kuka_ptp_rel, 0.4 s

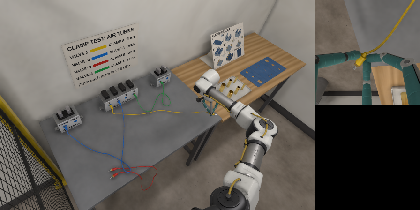R joints 61 75 -66 80 71 -96 46, 448 -709 958, -19 -22 -96, 75 -67 0, 6, tips 0 -20 198, 3 1 199, -5 1 200. Torso joints 430. Base. Camera 75 80 1955, 47 -42 -78, -59 -81 8

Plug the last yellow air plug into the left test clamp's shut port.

PTP_REL {A1 1.85, A2 0.90, A3 -3.91, A4 14.95, A5 -0.47, A6 0.10, A7 1.38}
GRIP(12.8)
